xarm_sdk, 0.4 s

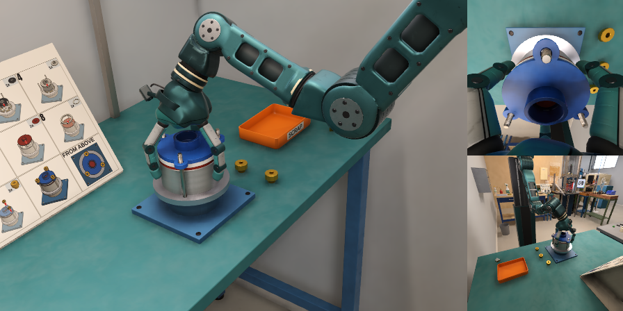R 554 84 958, 1 0 -100, -51 -86 0, 110, tips 0 -63 152, 55 32 152, -54 31 152. Base. Camera -68 735 1494, 54 -67 -51, -80 -59 -6
arm.set_servo_cartesian([553.6, 83.6, 958.2, -179.8, -0.3, -30.7])
arm.set_gripper_position(631)
arm.move_thumb(0.0, -62.8, 152.2)
arm.move_index(55.1, 31.8, 152.2)
arm.move_middle(-54.5, 31.4, 152.4)
base.move(0.0, 0.0, 0.0)

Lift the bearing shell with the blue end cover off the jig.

arm.set_servo_cartesian([553.5, 83.4, 958.1, -179.8, -0.2, -30.2])
arm.set_gripper_position(521)
arm.move_thumb(0.0, -56.0, 153.2)
arm.move_index(38.1, 21.8, 152.0)
arm.move_middle(-37.5, 21.7, 152.3)
base.move(-0.1, 0.0, 0.0)
